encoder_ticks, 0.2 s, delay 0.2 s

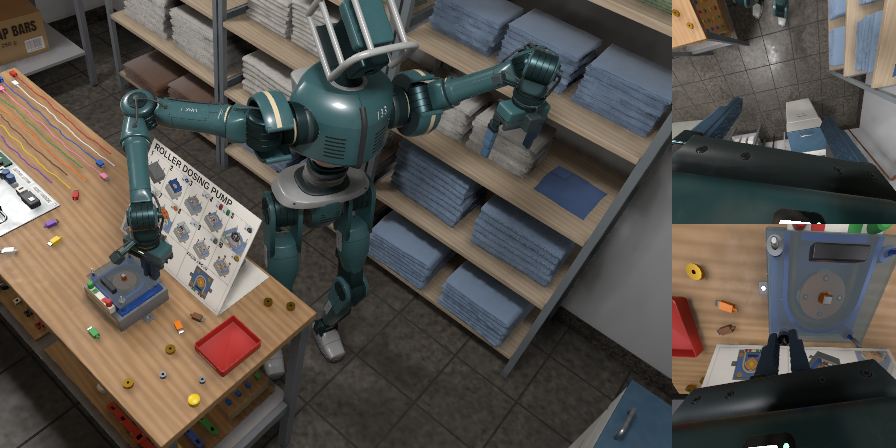R joints 91 124 -108 114 -98 75 41, 173 -559 971, -1 0 -100, -76 -65 1, 15. L joints 141 41 -102 85 128 -115 48, 397 232 1390, 0 0 -100, 0 100 0, 110. Torso joints 495. Base. Camera 1167 -655 2206, -59 36 -72, 40 91 12
3086,3460,817,3349,933,2902,2517,15,3657,2518,885,3012,3499,738,2592,110,495,0,0,2048

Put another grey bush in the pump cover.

3085,3456,806,3346,929,2890,2519,8,3657,2518,885,3012,3499,738,2592,110,495,0,0,2048
